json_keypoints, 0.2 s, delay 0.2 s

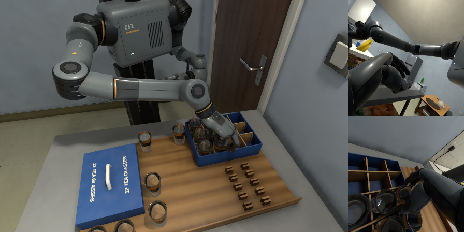R 621 13 89, 0 0 -100, 91 42 0, 61, tips 17 8 123, 27 85 124, 6 86 124, -13 41 62. L 245 -10 149, -42 -89 -15, -76 44 -47, 15, tips 17 -31 123, 25 -63 124, 6 -63 124, -14 -63 121. Camera 916 -343 627, -64 37 -68, 54 84 -5
{"right": {"points": [621.0, 12.3, 208.6, 584.7, -4.2, 88.5, 658.0, 29.6, 88.8], "thumb": [16.6, 8.2, 123.4], "index": [27.1, 85.1, 124.3], "middle": [5.6, 85.8, 124.2], "ring": [-13.2, 40.6, 62.1]}, "left": {"points": [295.5, 96.7, 166.6, 231.2, -2.6, 140.3, 258.1, -18.2, 156.8], "thumb": [16.6, -31.2, 123.4], "index": [24.9, -62.7, 124.4], "middle": [5.6, -63.1, 124.3], "ring": [-14.0, -63.4, 121.2]}}

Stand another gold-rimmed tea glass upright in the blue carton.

{"right": {"points": [620.9, 11.8, 221.1, 584.3, -4.9, 100.9, 658.4, 29.2, 101.3], "thumb": [16.7, 7.7, 123.3], "index": [27.4, 85.4, 124.3], "middle": [5.6, 86.1, 124.3], "ring": [-13.3, 40.0, 66.0]}, "left": {"points": [295.6, 96.7, 166.6, 231.0, -2.5, 140.2, 258.3, -18.3, 156.9], "thumb": [16.5, -30.6, 123.4], "index": [24.8, -62.9, 124.4], "middle": [5.6, -63.2, 124.3], "ring": [-14.6, -63.3, 121.2]}}
